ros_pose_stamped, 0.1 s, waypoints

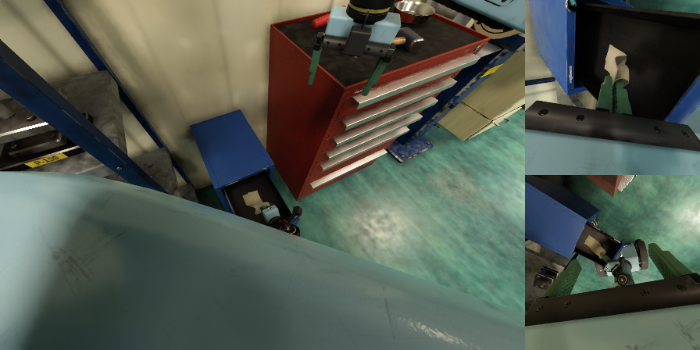R 499 -18 1044, 0 0 -100, 0 -100 0, 110. L 307 92 618, 52 52 -67, -47 -48 -74, 4. Camera 84 21 1289, 48 16 -86, 32 -95 0
right_pose: {position: {x: 0.4988, y: -0.0177, z: 1.0436}, orientation: {x: 1.000, y: 0.000, z: 0.000, w: 0.000}}
right_gripper: {position: 0.1100}
left_pose: {position: {x: 0.3070, y: 0.0920, z: 0.6184}, orientation: {x: -0.846, y: 0.349, z: -0.155, w: 0.373}}
left_gripper: {position: 0.0035}

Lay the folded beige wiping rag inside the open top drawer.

right_pose: {position: {x: 0.4991, y: -0.0180, z: 1.0431}, orientation: {x: 1.000, y: 0.000, z: 0.000, w: 0.000}}
left_pose: {position: {x: 0.2992, y: 0.0834, z: 0.5935}, orientation: {x: -0.872, y: 0.359, z: -0.129, w: 0.308}}
left_gripper: {position: 0.0003}
